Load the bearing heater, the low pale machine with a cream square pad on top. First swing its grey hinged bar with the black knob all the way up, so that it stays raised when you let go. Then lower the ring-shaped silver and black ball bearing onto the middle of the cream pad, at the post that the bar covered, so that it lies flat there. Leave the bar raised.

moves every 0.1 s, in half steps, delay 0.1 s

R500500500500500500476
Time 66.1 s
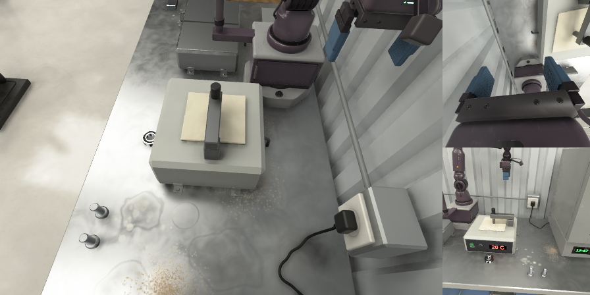C558 R558563332498600500400498507094e554502406

R485506505
R463516510
R440526517
R421534522
R408540524
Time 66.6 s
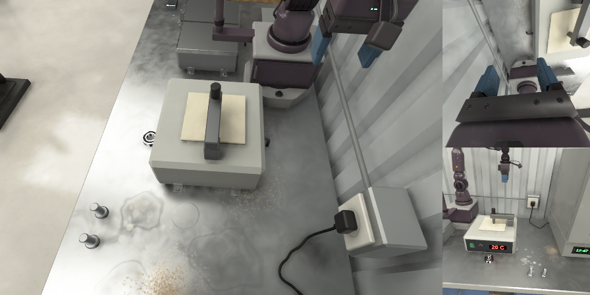C558 R548568335498600500400498507070e554502408

R405542524
R405544524
R405544524
R406546527
R407548530
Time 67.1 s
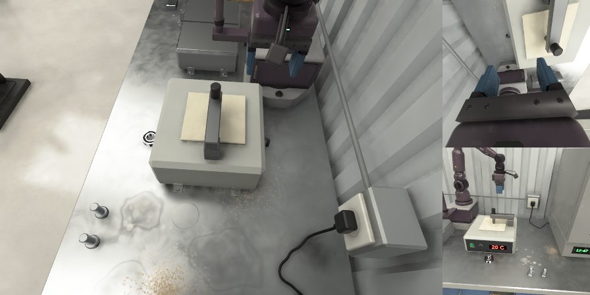C558 R522580341499600500400499507070e551502406

R412552528
R422560525
R439564519
R460564515
R478556510
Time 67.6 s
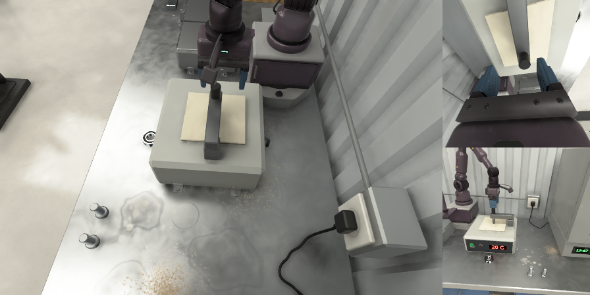C558 R502596348498600500400498507070e545504396

R490542505
R496526502
hold
hold
hold
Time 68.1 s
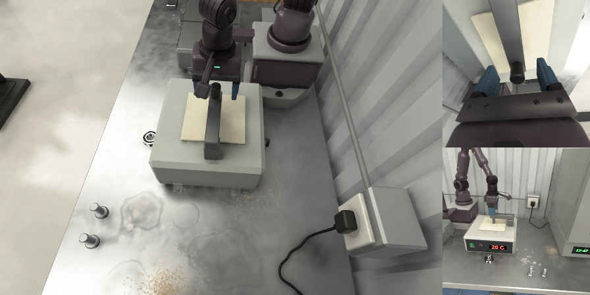C558 R499604349498600500400498507070e542506390

hold
R500500500500500500460
R500500500500500500460
R500500500500500500460
hold
hold
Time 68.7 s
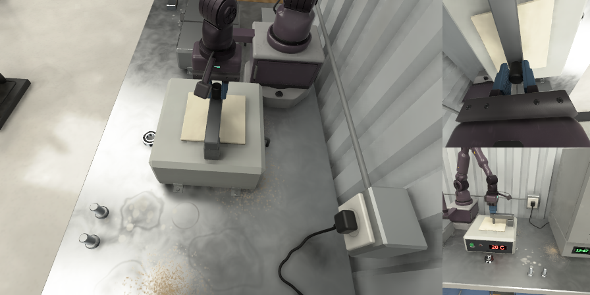C558 R499604349498600500400498507023e542506390

hold
R504500498500502500500
R522500495500512500500
R543500491500524500500
R555500482500532500500
R558500474500534500500
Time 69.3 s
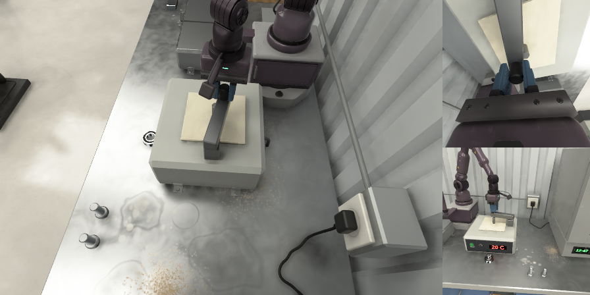C558 R505604348498600500402498520023e544506391

R556500466500536500500
R552502461500538500500
R546502455500536500507
R541500452500536500500
R535498446500538500500
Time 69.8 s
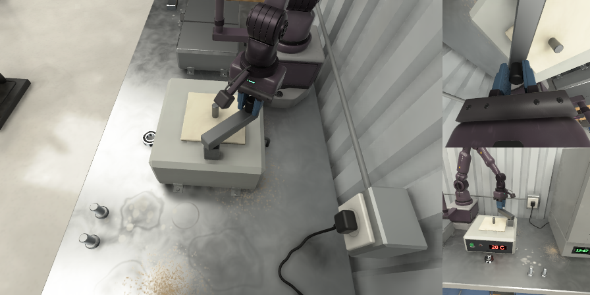C558 R519604338498600501415498552024e548506389

R528498442500538500500
R518496440500534500500
R509496442498532499500
R505498454498526499500
R500498469500516500500
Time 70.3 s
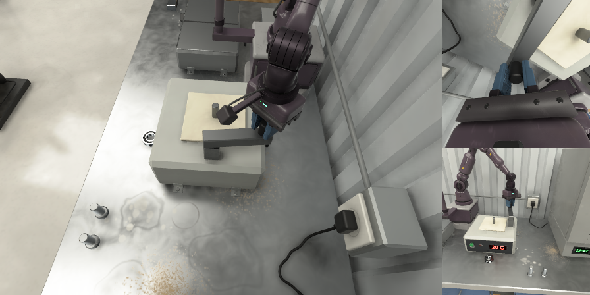C558 R525603323499600502437498578024e551510379

R499498486500508500500
R500498496500502500540
R499498497499500502540
R498500499500498500540
R499502502500498500525
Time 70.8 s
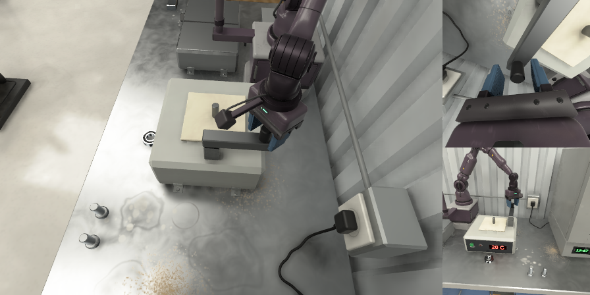C558 R525603320499600501441498581061e552511376

R500502500500500500500
R500500500
hold
hold
R488480504500488500500
R474460508499474502500
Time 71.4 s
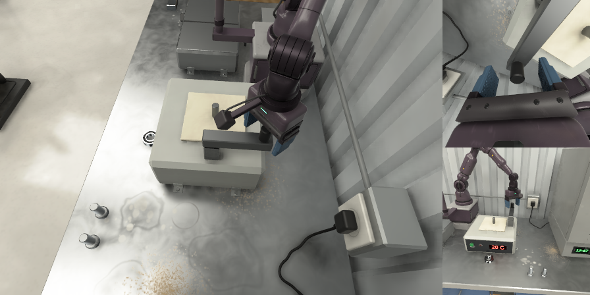C558 R525603320499600501441498581075e552511376

R463450510499466502500
R457448513499464502500
R451452515499464502500
R447458517499464502500
R444464519497464501500
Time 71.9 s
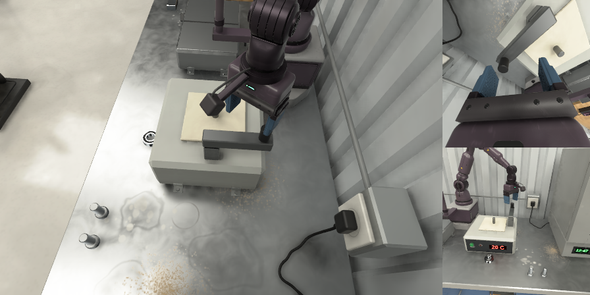C558 R515591323497600500420498560075e548508383

R441470520497464501500
R438478521499464502500
R438486521499464502500
R435494521497464501500
R434498523497464501500
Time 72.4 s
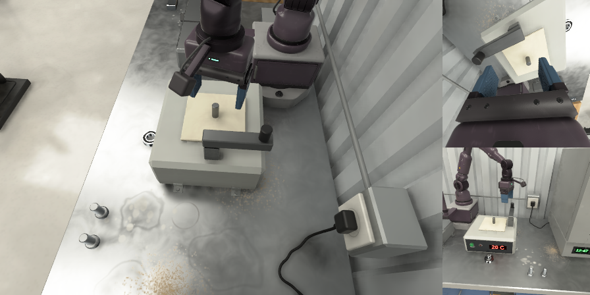C558 R498583328497600497404498529075e543508386

R434504523499464502500
R435508521499464502500
R437514522497464501500
R439518523497462501500
R438520521498462499500
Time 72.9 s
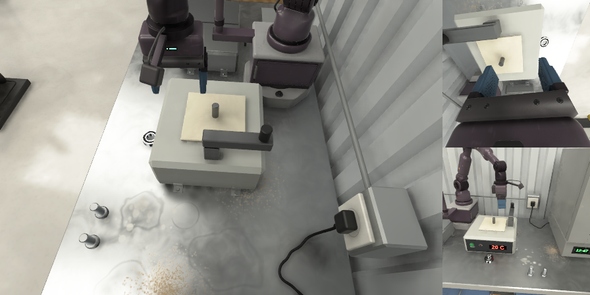C558 R480585334499600494400498495075e534510384

R438524521498464499500
R441530520497464501500
R444534519497464501500
R445538520497464501500
R448542520497464501500
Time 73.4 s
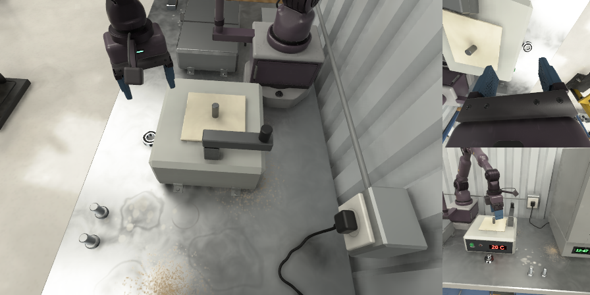C558 R464592340502600492408499461075e522516382

R452546520498464499500
R460552520500464500500
R464556520500464500500
R468558518498464499500
R474560515498464499500
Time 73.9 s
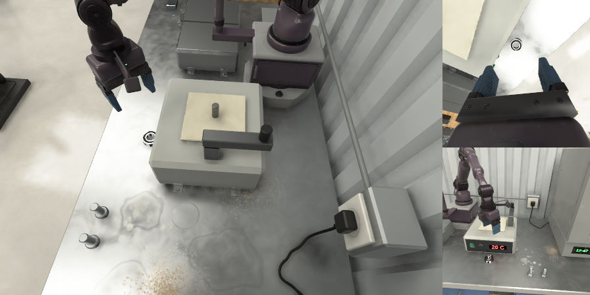C558 R452606345506600492427499432075e509525381

R482562515498464499500
R489564514498464499500
R494566513498464499500e475534494
R499568509498464499500e483536482
R502570508498464499500e483538482
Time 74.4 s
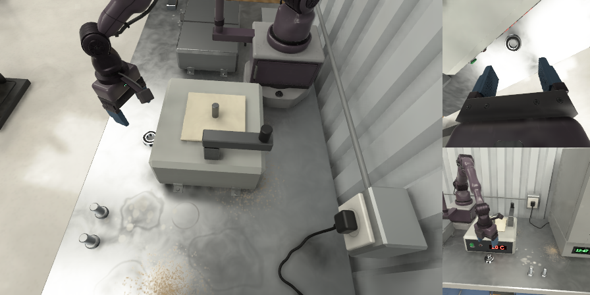C558 R448623349510599493455499411075e500535381

R503570507499464497500
R504568505501466498500
R504562500500468500500
R503552499498474499500
R502528501498484499500
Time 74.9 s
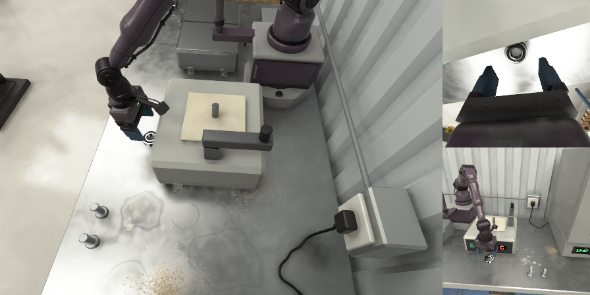C558 R449642350514599497486499401075e495546378

R502508501
R501500498
hold
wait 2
R500516500
R500530500
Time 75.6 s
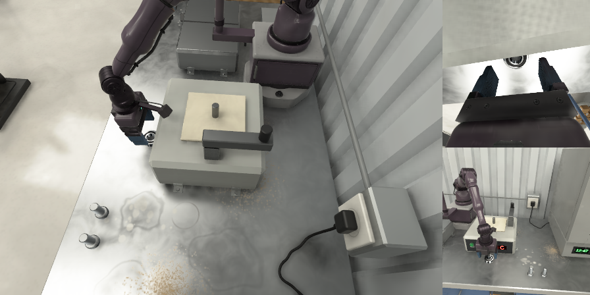C558 R449645350514599497493498400075e494549378

R500534500
R500532500
R502524501
R499516502
R499508502
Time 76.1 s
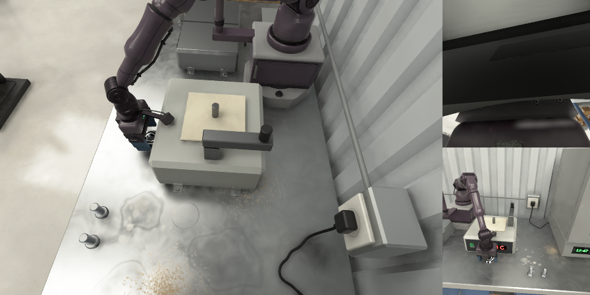C558 R450653350514599497493498400075e492554377

hold
hold
hold
R500500500502500501460
R500500500502500501460
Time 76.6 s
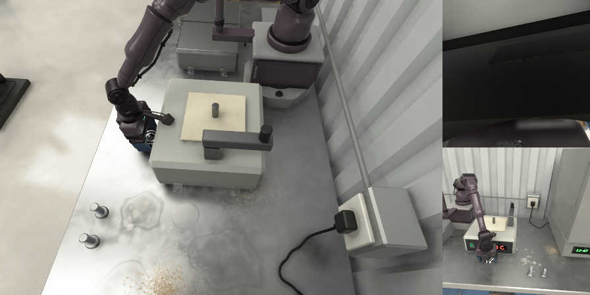C558 R449654350514599497493498400074e491555377

R500500500500500500460
R500500500500500500490
R500498500500500500490
R500484500500500500490
R498466499
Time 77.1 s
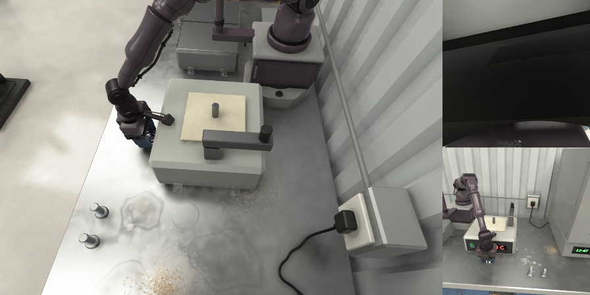C558 R450654350514599498493499400050e492555377

R496446502
R495428504
R494428501
R496442500
R498468499
